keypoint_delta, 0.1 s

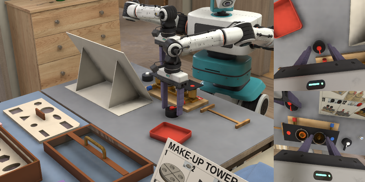R 118 681 1719, 0 100 0, -63 1 78, 59. L 118 763 1510, 0 100 0, -63 0 77, 76. Base. Camera 791, -1 41 91, 100 3 0

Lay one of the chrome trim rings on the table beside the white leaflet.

R492464510492500508503500491 L504458516504500495496500504 B500500500
